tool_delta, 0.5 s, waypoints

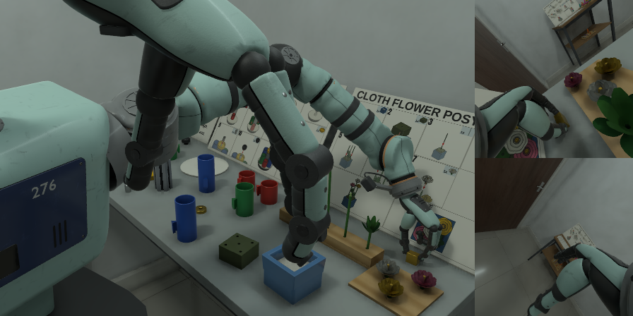R -13 98 183, 0 100 0, 83 0 -55, 81, tips 13 -10 103, 18 89 104, 3 89 105. L 346 509 710, -12 98 -12, -70 0 71, 10, tips 13 -22 104, 13 -52 105, 5 -36 61. Base. Camera 530, 0 39 92, 100 1 0

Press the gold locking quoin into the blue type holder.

R500500500500500500500 L506500466500499501490t502483495i503516495m500500495 B500500500
